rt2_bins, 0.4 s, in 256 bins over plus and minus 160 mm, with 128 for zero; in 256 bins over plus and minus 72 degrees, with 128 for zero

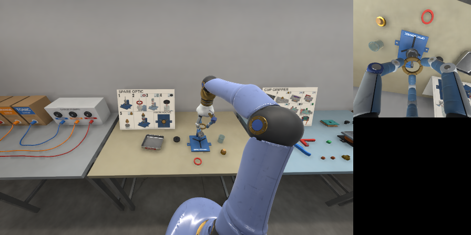R 531 -16 1027, 0 0 -100, 29 96 0, 40, tips 0 -28 147, 25 15 147, -23 14 147. Base. Camera 26 149 1492, 78 -2 -63, -3 -100 0

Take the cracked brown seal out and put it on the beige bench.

0 127 127 137 128 128 128 210 128 126 129 130 130 129 126 129 129 128 128 128
